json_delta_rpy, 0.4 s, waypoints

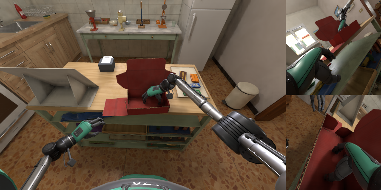R 548 -38 836, 0 1 -100, 14 99 1, 79, tips 15 -2 124, 24 94 126, 7 92 124, -10 41 65, -21 39 59. L 376 264 799, 51 -39 -76, -61 46 -65, 55, tips 15 -12 124, 24 -82 126, 6 -82 125, -10 -40 66, -21 -40 59. Base. Head 2 45. Camera 95 3 1394, 68 3 -73, 4 -100 0

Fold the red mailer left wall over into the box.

{"right": {"position": {"x": -1.9, "y": -2.9, "z": -16.5}, "rotation": {"roll": -1.4, "pitch": 0.7, "yaw": 0.0}, "grip": 0.81, "thumb": {"thumb_x": 0.8, "thumb_y": 2.9, "thumb_z": 0.9}, "index": {"index_x": -0.1, "index_y": -0.7, "index_z": 0.2}, "middle": {"middle_x": -0.2, "middle_y": 1.3, "middle_z": 0.8}, "ring": {"ring_x": -0.1, "ring_y": 0.1, "ring_z": -0.9}, "little": {"little_x": 0.6, "little_y": 0.0, "little_z": -0.8}}, "left": {"position": {"x": 33.0, "y": -6.3, "z": -33.5}, "rotation": {"roll": -2.4, "pitch": -2.7, "yaw": 1.4}, "thumb": {"thumb_x": 0.1, "thumb_y": 0.2, "thumb_z": -0.6}, "index": {"index_x": 0.0, "index_y": -0.2, "index_z": 0.0}, "middle": {"middle_x": 0.0, "middle_y": 0.2, "middle_z": -0.1}, "ring": {"ring_x": -0.1, "ring_y": -0.8, "ring_z": -0.2}, "little": {"little_x": 0.2, "little_y": 0.0, "little_z": 0.1}}, "base": {"forward": 0.0, "left": -0.5, "turn_left": 0.0}, "head": {"pan": -0.2, "tilt": 0.0}}
